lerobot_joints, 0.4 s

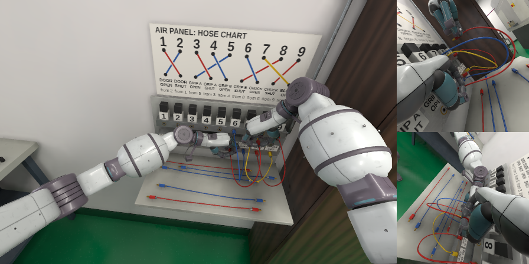R joints 89 23 -59 66 88 -87 -73, 843 -77 243, 25 -12 -96, -26 95 -18, 0, tips 24 45 133, 28 72 136, 9 55 79. L joints 59 26 -42 74 94 -35 -55, 882 27 107, 40 -46 -79, -41 68 -60, 0, tips 27 -46 133, 29 -65 135, 9 -54 85. Torso joints 537. Base. Camera 276 -102 708, 70 35 -63, 48 -88 4
{"right_j1.pos": 89.2, "right_j2.pos": 23.5, "right_j3.pos": -59.4, "right_j4.pos": 65.7, "right_j5.pos": 88.2, "right_j6.pos": -86.7, "right_j7.pos": -72.9, "right_grip.pos": 0, "right_thumb_x.pos": 24.4, "right_thumb_y.pos": 44.9, "right_thumb_z.pos": 132.6, "right_index_x.pos": 28.0, "right_index_y.pos": 71.5, "right_index_z.pos": 135.6, "right_middle_x.pos": 8.6, "right_middle_y.pos": 55.4, "right_middle_z.pos": 79.3, "left_j1.pos": 59.2, "left_j2.pos": 26.0, "left_j3.pos": -41.9, "left_j4.pos": 73.8, "left_j5.pos": 93.7, "left_j6.pos": -35.1, "left_j7.pos": -55.2, "left_grip.pos": 0, "left_thumb_x.pos": 26.7, "left_thumb_y.pos": -46.4, "left_thumb_z.pos": 133.3, "left_index_x.pos": 28.5, "left_index_y.pos": -64.8, "left_index_z.pos": 134.9, "left_middle_x.pos": 8.8, "left_middle_y.pos": -54.3, "left_middle_z.pos": 85.4, "t1.pos": 537.1, "forward.pos": 0.0, "left.pos": 0.0, "turn_left.pos": 0.0}

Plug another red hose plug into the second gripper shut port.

{"right_j1.pos": 89.3, "right_j2.pos": 23.2, "right_j3.pos": -59.4, "right_j4.pos": 65.2, "right_j5.pos": 88.1, "right_j6.pos": -86.7, "right_j7.pos": -73.1, "right_grip.pos": 0, "right_thumb_x.pos": 25.4, "right_thumb_y.pos": 52.5, "right_thumb_z.pos": 128.9, "right_index_x.pos": 29.1, "right_index_y.pos": 63.7, "right_index_z.pos": 131.4, "right_middle_x.pos": 8.6, "right_middle_y.pos": 55.4, "right_middle_z.pos": 79.2, "left_j1.pos": 59.1, "left_j2.pos": 26.7, "left_j3.pos": -42.1, "left_j4.pos": 75.0, "left_j5.pos": 92.8, "left_j6.pos": -34.8, "left_j7.pos": -53.7, "left_grip.pos": 4, "left_thumb_x.pos": 23.5, "left_thumb_y.pos": -40.2, "left_thumb_z.pos": 132.9, "left_index_x.pos": 25.4, "left_index_y.pos": -77.8, "left_index_z.pos": 135.4, "left_middle_x.pos": 8.8, "left_middle_y.pos": -54.3, "left_middle_z.pos": 92.4, "t1.pos": 537.3, "forward.pos": 0.4, "left.pos": 0.1, "turn_left.pos": 0.1}
